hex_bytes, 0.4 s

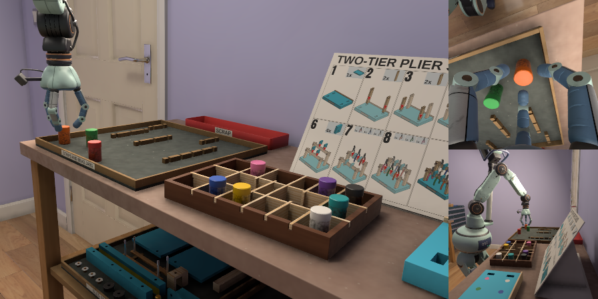R -410 221 1021, 0 100 0, 1 0 100, 46, tips 0 -31 147, 27 16 146, -26 15 146. Base. Camera 280, 1 26 97, 100 -4 0

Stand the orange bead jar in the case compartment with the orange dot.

802807852800800800AD7800800800800800800800800800800800800
